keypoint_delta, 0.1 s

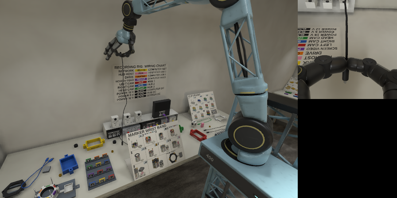R -174 112 969, -29 89 34, -88 -10 -47, 0, tips 0 -12 158, 30 94 176, 0 8 160, -30 95 176. Base. Camera 1636, 2 39 92, 100 -5 0

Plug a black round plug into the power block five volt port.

R499500500501500499501500499t500510494i500501500m500484490r500500500 B489500500
